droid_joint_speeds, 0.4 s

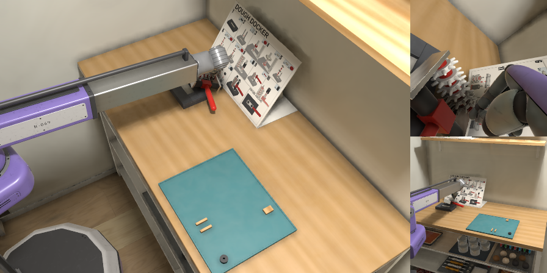R joints 15 85 330 39 -66 -82, 917 -113 68, 16 -2 -99, 58 81 8, 0, tips 10 53 117, 19 42 116, 5 36 80, -8 31 78, -18 32 71. Torso joints 708. Base. Camera 29 -940 1172, 45 44 -78, 70 -71 0

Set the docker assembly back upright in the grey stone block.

[0.00, 0.09, -0.029, -0.12, -0.01, 0.28, 1.00, 0.000, -0.005, 0.000, 0.000, 0.003, 0.000, 0.000, 0.000, 0.000, 0.000, 0.000, 0.000, 0.000, 0.000, 0.000, 0.000, 0.000, 0.000, 0.000]
